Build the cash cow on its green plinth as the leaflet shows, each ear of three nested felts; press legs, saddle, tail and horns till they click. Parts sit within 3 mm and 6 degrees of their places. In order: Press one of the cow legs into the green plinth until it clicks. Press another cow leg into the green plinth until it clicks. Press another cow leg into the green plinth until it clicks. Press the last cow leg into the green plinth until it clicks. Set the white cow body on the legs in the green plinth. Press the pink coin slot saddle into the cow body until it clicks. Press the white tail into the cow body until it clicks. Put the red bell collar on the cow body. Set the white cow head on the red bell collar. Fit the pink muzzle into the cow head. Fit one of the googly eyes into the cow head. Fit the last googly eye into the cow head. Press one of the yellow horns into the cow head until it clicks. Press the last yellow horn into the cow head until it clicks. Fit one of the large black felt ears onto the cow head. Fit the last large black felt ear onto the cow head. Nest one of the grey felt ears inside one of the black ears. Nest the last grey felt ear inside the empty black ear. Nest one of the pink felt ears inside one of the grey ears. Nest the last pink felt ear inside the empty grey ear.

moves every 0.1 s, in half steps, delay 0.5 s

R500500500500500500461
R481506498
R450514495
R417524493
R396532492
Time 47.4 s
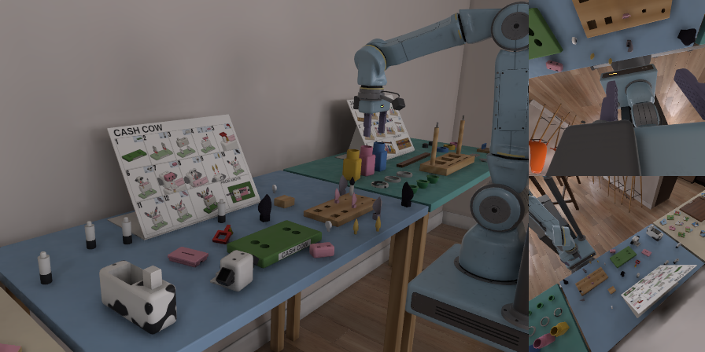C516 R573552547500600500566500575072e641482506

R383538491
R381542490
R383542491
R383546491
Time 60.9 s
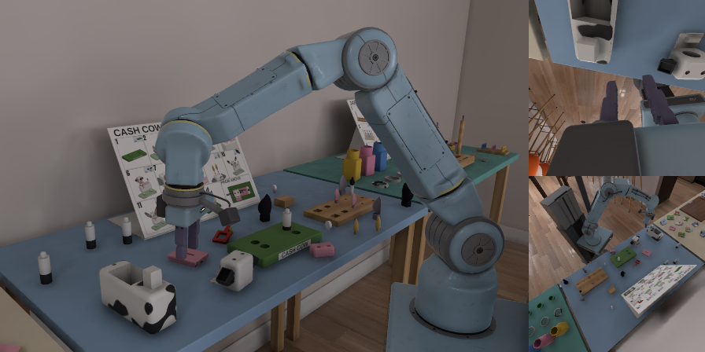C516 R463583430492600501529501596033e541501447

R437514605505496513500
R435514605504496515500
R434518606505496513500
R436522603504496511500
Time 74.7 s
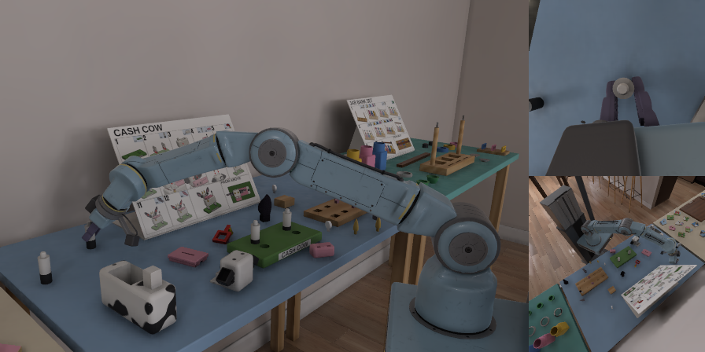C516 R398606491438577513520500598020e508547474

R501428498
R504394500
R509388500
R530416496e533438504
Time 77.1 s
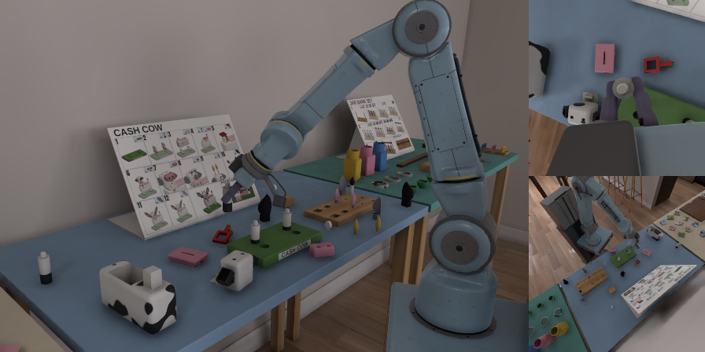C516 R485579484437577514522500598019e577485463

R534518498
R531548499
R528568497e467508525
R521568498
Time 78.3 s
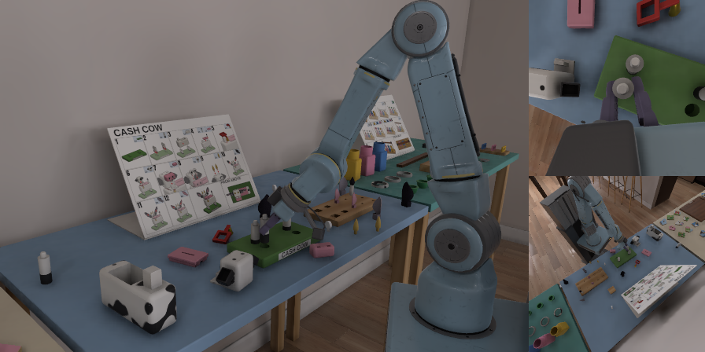C516 R502598483438577514522500598019e573487470

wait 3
R501508503498500499500
R501514503497500497500
R501514503
R500508500
hold
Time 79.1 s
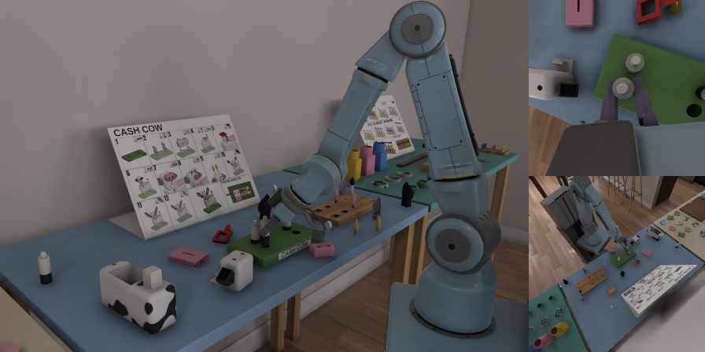C516 R502598483438577514522500598019e573487469

hold
hold
R500508500
R500516500
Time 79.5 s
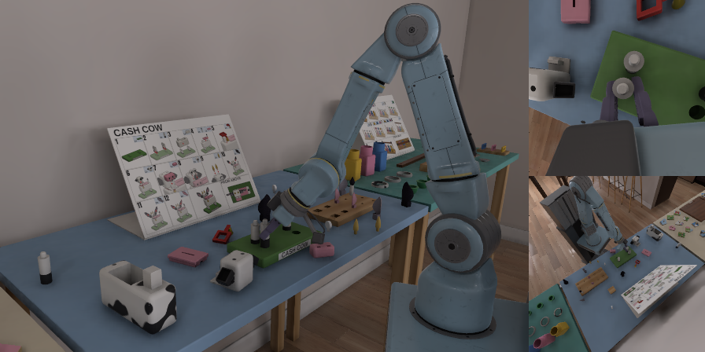C516 R502600483439578513522501598019e571488472

R500518500
R500512500
R500508500
hold
hold
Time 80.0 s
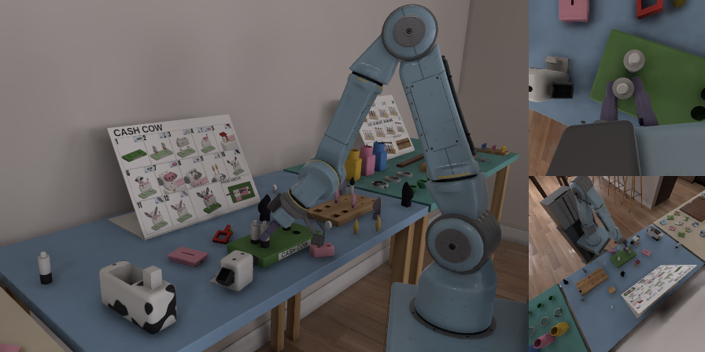C516 R502602483439578513522501598019e570489473

R500504500
R500500500
hold
hold
R500498500501500498515
R500498500500500500507
R500500500500500500500
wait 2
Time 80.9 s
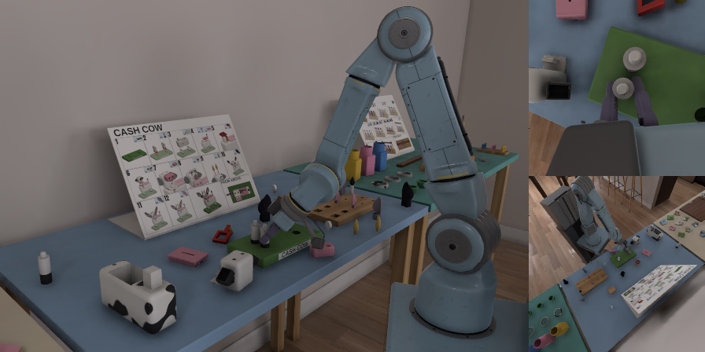C516 R502603483439578513522501598019e569489473

hold
R507478499
R513456495
R511444494
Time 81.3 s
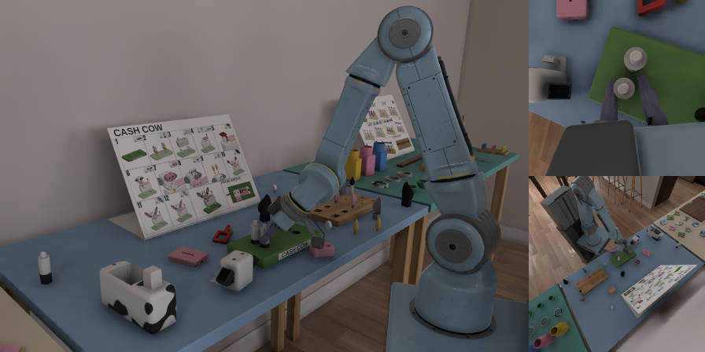C516 R502603483439578513522500598027e569489473

R500446496500498500500
R495448496
R490454493500498500500
R464472488500494500500
R440490482498490499500
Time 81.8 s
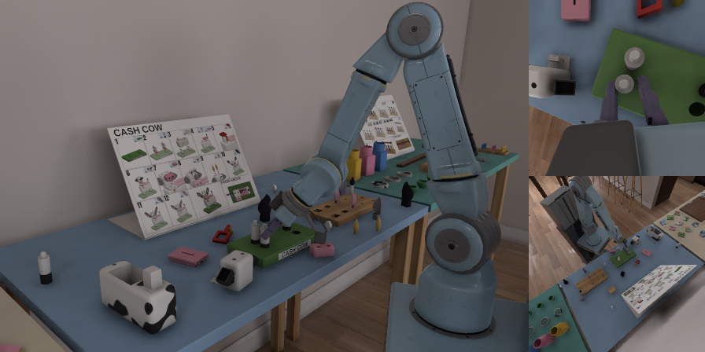C516 R504595482439578513522500598027e578486467

R430498479498490499507
R421496475500490500500
R404498470500486500500
R391500468501484498500
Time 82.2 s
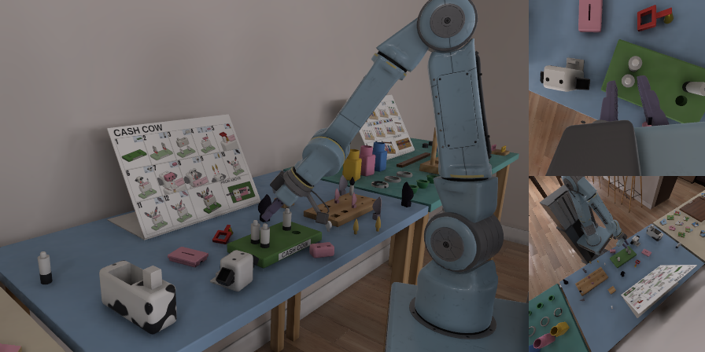C516 R500585481438578512519500598027e584484463

R383500467500484500500
R379500463500482500500e413538502
R380500465500482500500
R377500462499482502500
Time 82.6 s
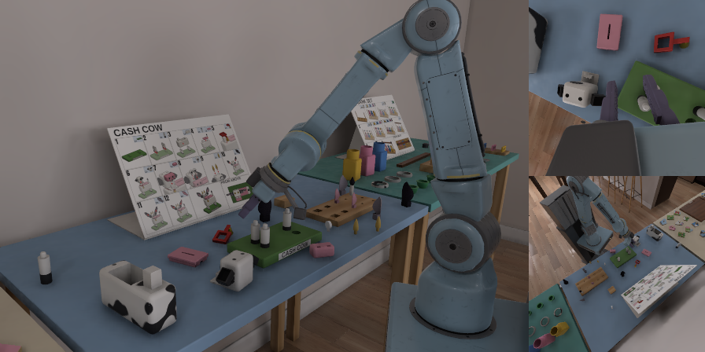C516 R485585476438578507512501599034e571487466

R378500464499484502500
R378500464501484503500
R375500465501482503500
R382498469498484504500
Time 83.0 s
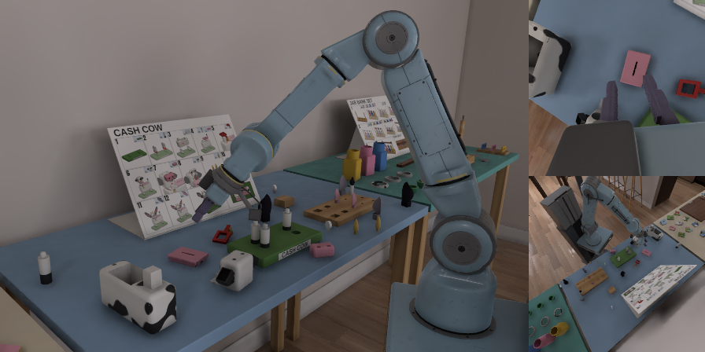C516 R459585468439579498498501600034e552496467

R392498471498486504500
R403498472498486504500
R409516474501486503500
R419538481501490503500
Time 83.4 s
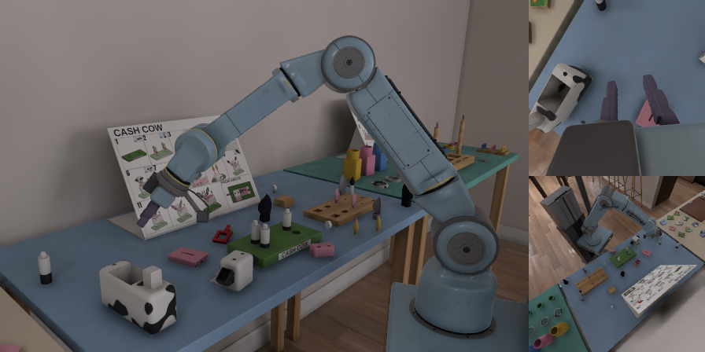C516 R428585459439579489483500599034e533509467

R437552485499492502500
R471556496
R495544502
R501520503
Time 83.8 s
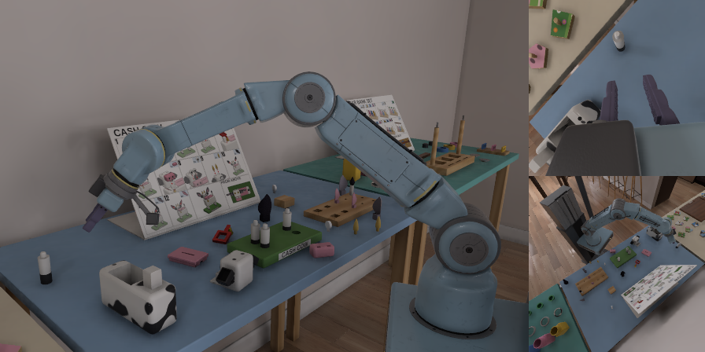C516 R409585453439578483474501596034e517528466

hold
hold
hold
hold
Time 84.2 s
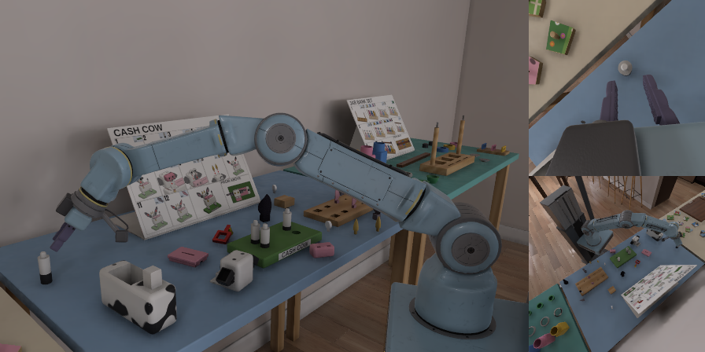C516 R399596450440577480468500595034e509541465

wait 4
R485520495
R471538491
R468544492
R476530496
R484518497
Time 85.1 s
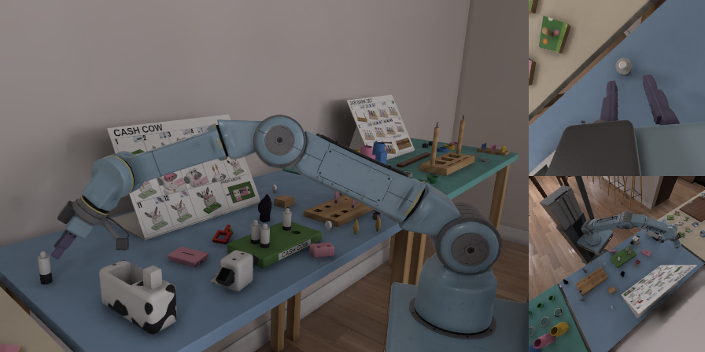C516 R399598450440577480469500595034e509541465

hold
hold
R502500501499500502481
hold
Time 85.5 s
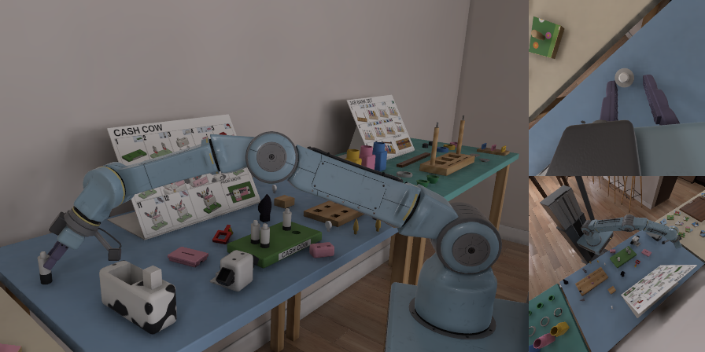C516 R393605449440577480469500595034e504553462

hold
hold
hold
hold
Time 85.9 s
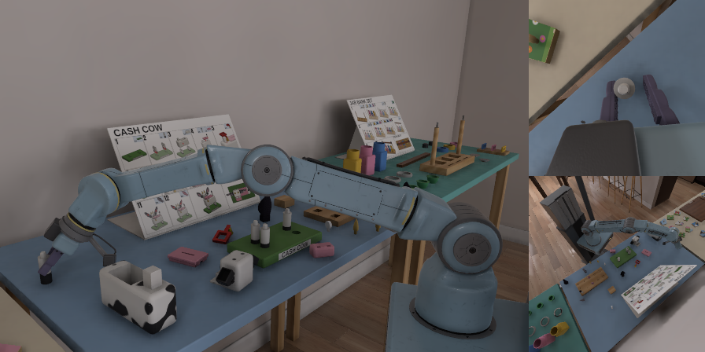C516 R392606448439577480469500595033e504554462

R500500500500500500490
hold
hold
hold
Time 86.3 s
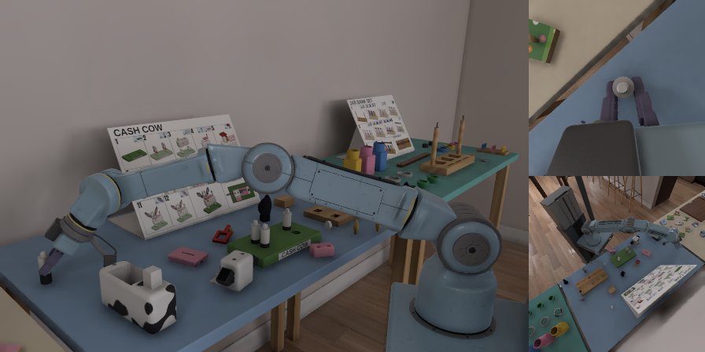C516 R392606448439577479469501595020e504554462

R498464499
R500426500
R505394502501502498500
R509388504501504498500
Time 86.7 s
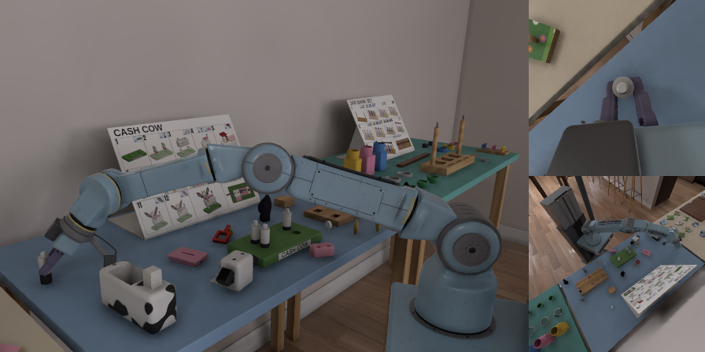C516 R392606448439577479469501595019e504554462

R525418509501508498500
R538460517500514496500
R547484523500516496500
R547488521500516496500
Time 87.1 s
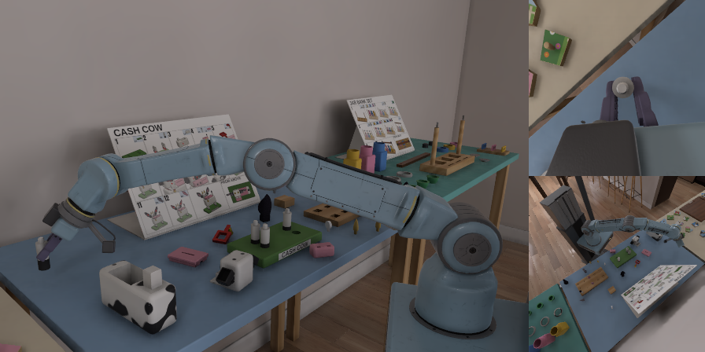C516 R392589449439577480470501595019e505550461

R553488524501520494500
R568496533500526491500
R586498539500530491500
R601500548500534491500
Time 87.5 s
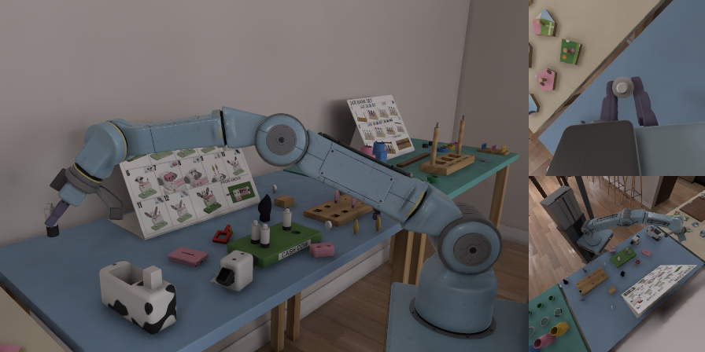C516 R401580452439578486480501598019e512534461

R613502551499540488500
R625502554499544488500
R627500555502544490500
R624500556503544493500
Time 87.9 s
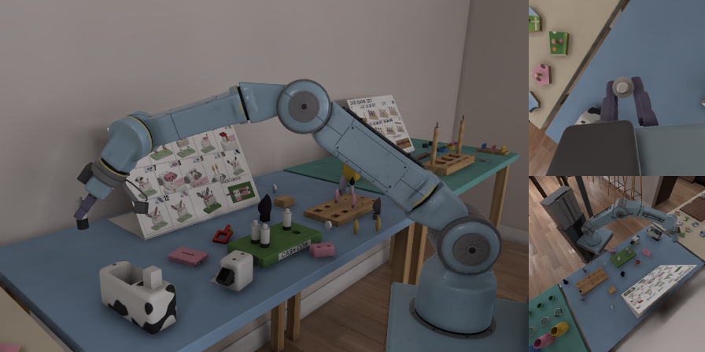C516 R417579460442581498500502600019e524518460

R626500557502544495500
R624500556503544497500
R624502556505546498500
R624500556506544501500
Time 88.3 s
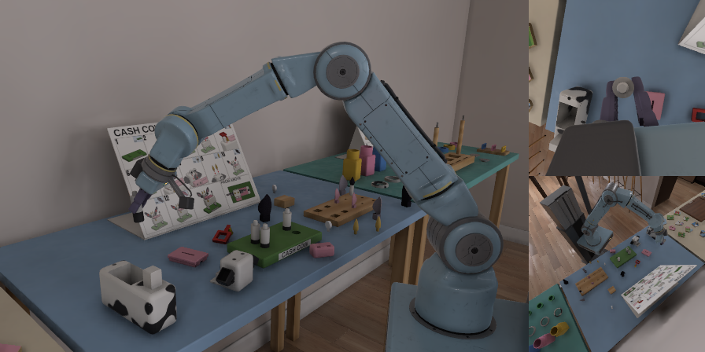C516 R441579471449585513528502596019e540502454

R622498555507544503500
R622498555507544503500
R616498550509542504500e550484477
R609500549509540504500
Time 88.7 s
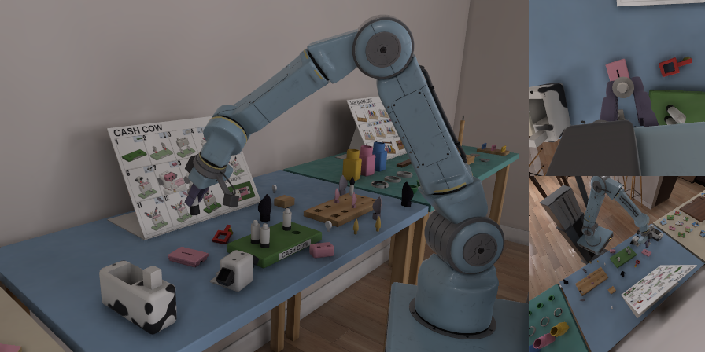C516 R468580484458585531559499581019e555493446

R606500548510538507500
R600502545510536507500
R578530535507528503500
R552564526505520502500
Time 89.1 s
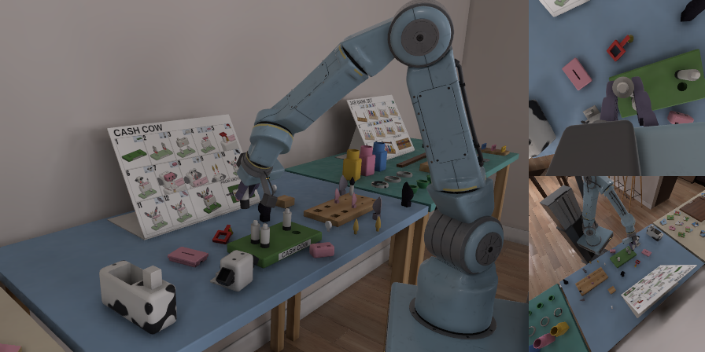C516 R498579497469581549584498555019e568488441

R530578516504512500500
R515570507503506499500
R504550502
R498524499
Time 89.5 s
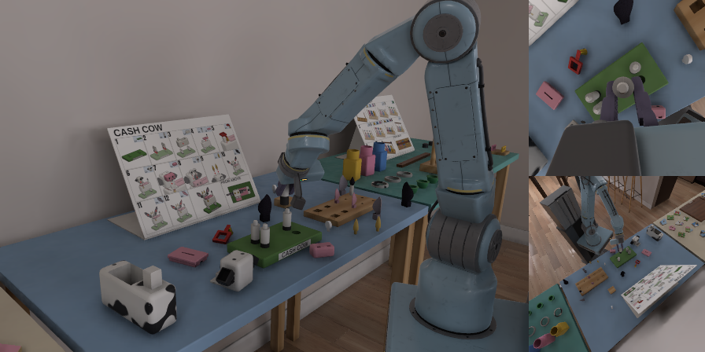C516 R518585506479578559594500534019e571488434

hold
hold
hold
hold
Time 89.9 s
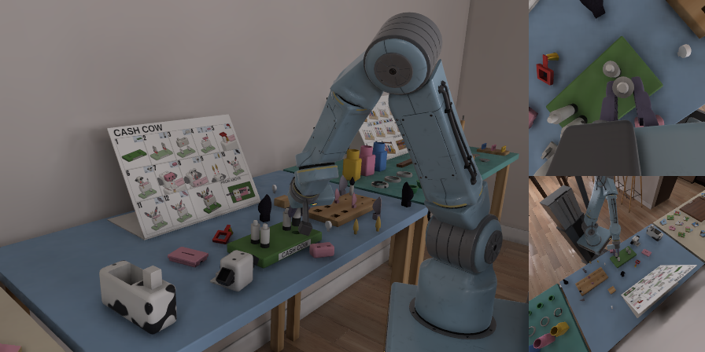C516 R520597507482577562596499529019e550500422

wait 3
R502506501497500501500
R502512501
R502512501498500499500
R501508498
hold
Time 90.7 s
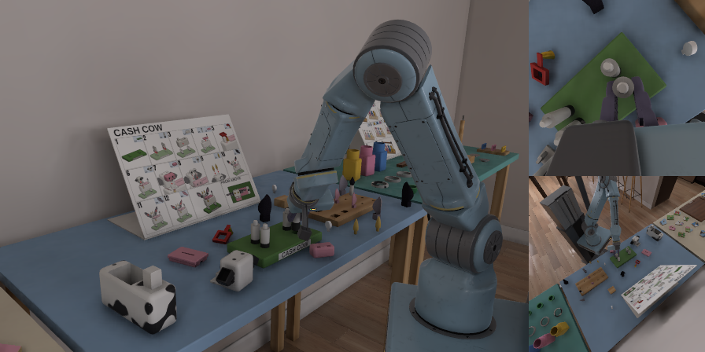C516 R520598507481577561596499530019e550500422

R500502500
hold
hold
R500508500
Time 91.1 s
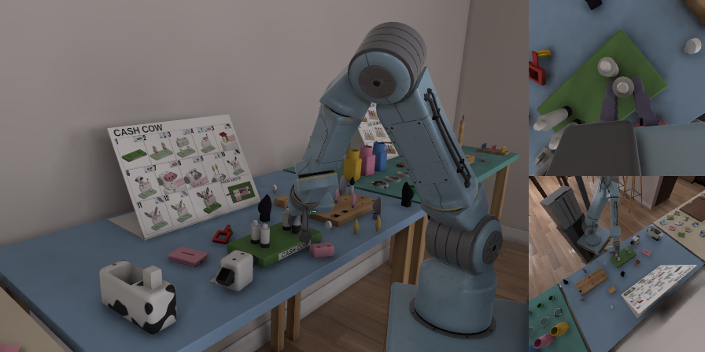C516 R521600507482578560596500529019e548501423

R500516500
R500518500
R500512500
R500508500
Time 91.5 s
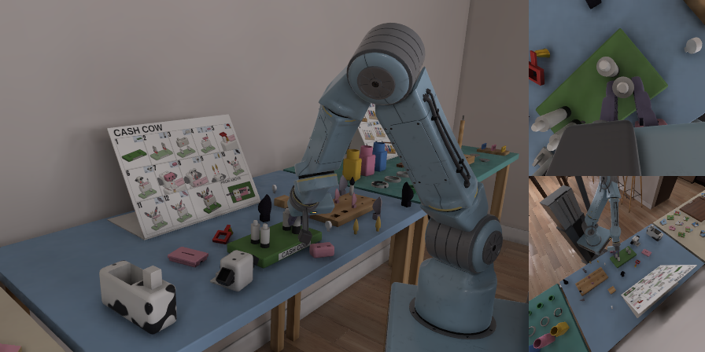C516 R521600507482578560596500530019e547501423

hold
hold
R499504502
R499500502
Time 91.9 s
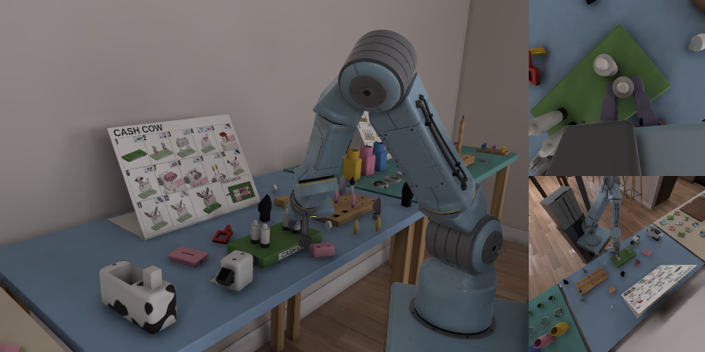C516 R521603507481577561596500529019e544505421

hold
R499498502
hold
hold
R499498502500500500515
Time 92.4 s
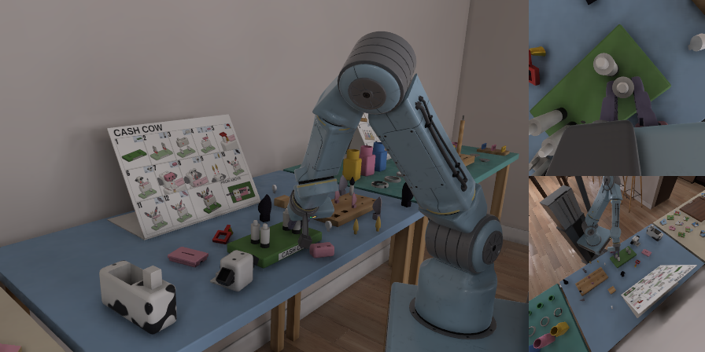C516 R521603507482577561596500529019e544505421

R499498502500500500507
R502500501
hold
hold
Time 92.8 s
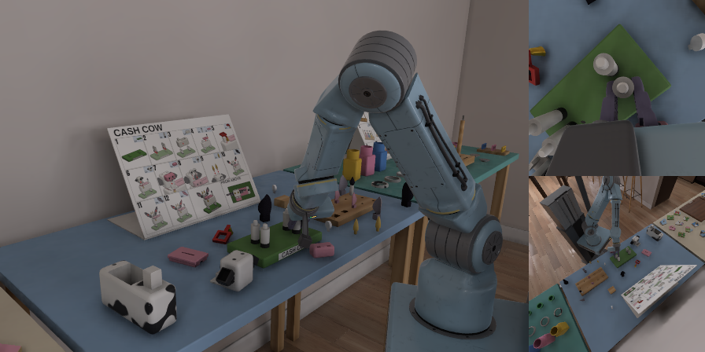C516 R521603507482577561596500529019e544504421

hold
R504482486
R503462469498500499500
R491448448496496498500
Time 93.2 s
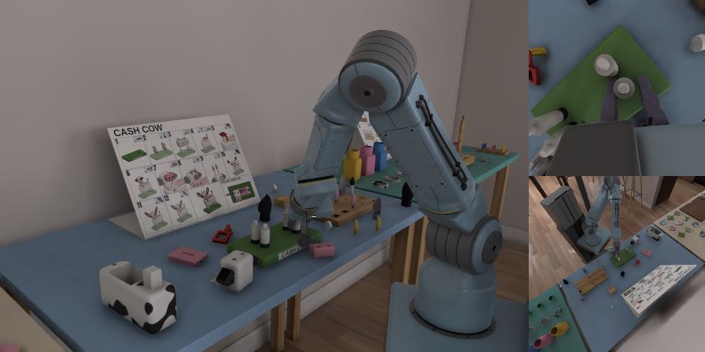C516 R520602507481577561596500530027e544504421

R470446436494494495500
R443448422490492489500
R422454416485488484540
R408462412482484485540
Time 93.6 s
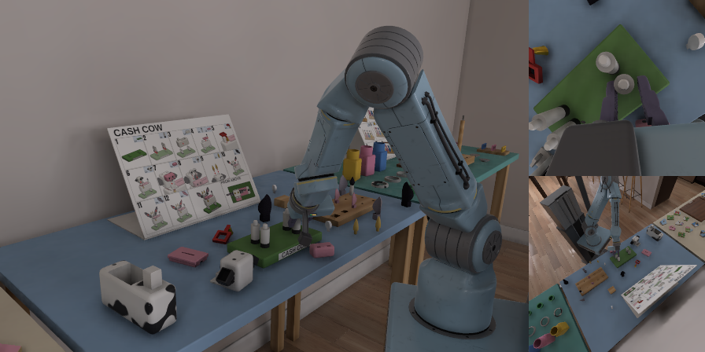C516 R521597502482578560595500530027e552499421

R406468407481482485540
R403478403479482484534
R403486403479480484500
R401492403478480486500
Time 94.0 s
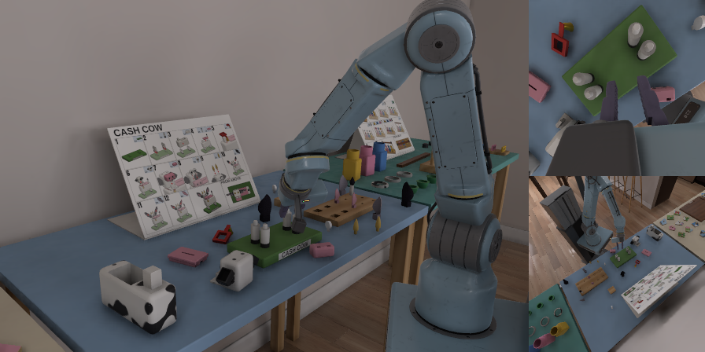C516 R507586485484584551593494537030e570489432

R402496405478480486500
R402502405477478487500
R401506403477478487500
R404510406477480487500
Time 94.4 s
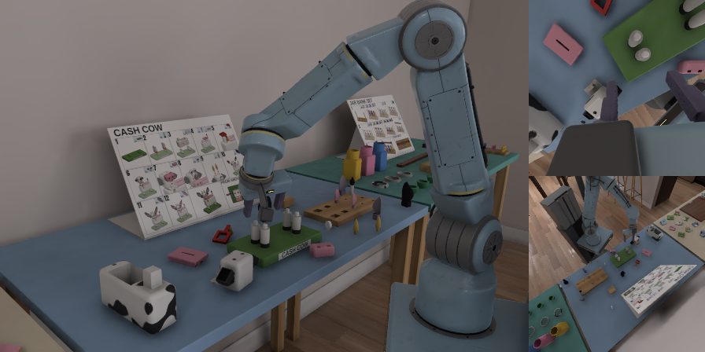C516 R487581464489592536585490551069e563491433

R404512406476480489500
R405514409477482492500
R410516413481482494500
R427516429485486495500
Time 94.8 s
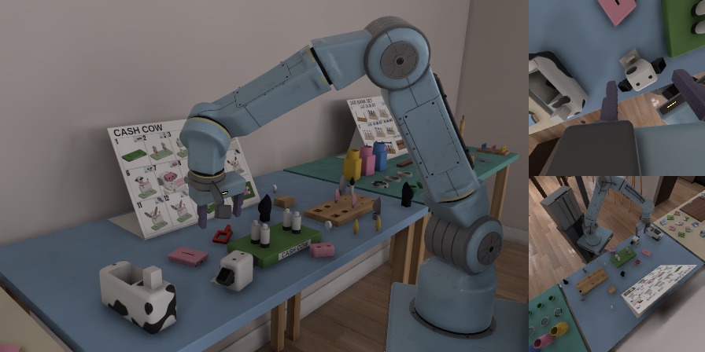C516 R466581443494598520576491565069e547500430

R444514448486490496500
R467508472492494499500
hold
R498502499
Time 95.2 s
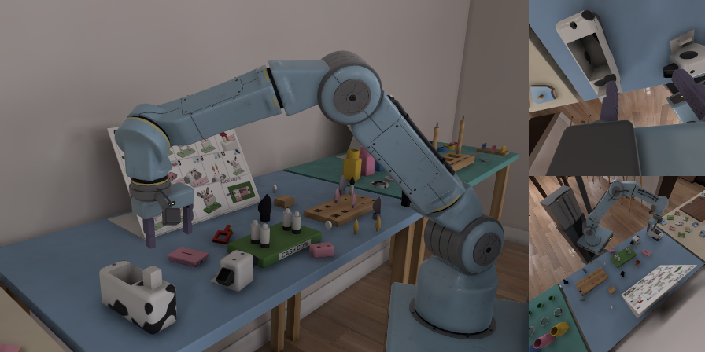C516 R447583424499600505566497575069e529515428

hold
hold
hold
hold
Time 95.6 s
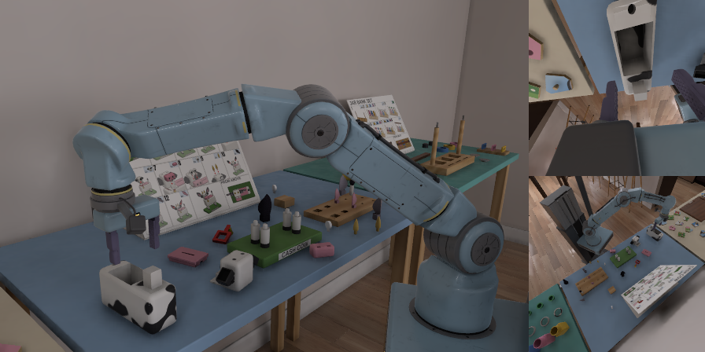C516 R441584418501600500563499578069e521524427

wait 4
R501524503
R503550503
R503562503
R502562501
R502556501
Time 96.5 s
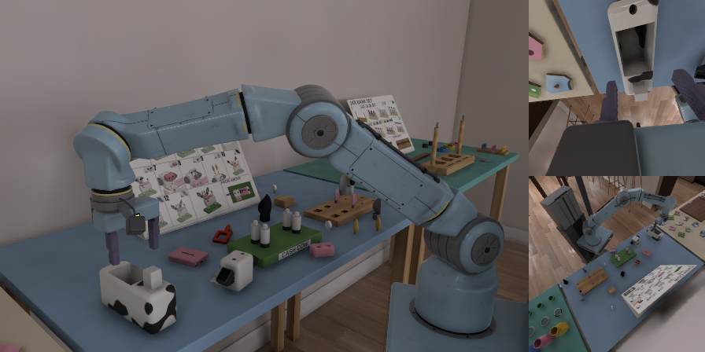C516 R441585418500600500563500578069e521524428

R502544501
R501522503
hold
hold
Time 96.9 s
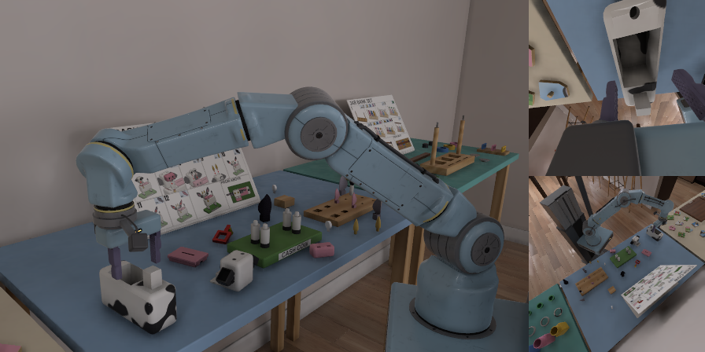C516 R441597419501600500563500578069e520526427

R501500498500500500482
hold
hold
hold
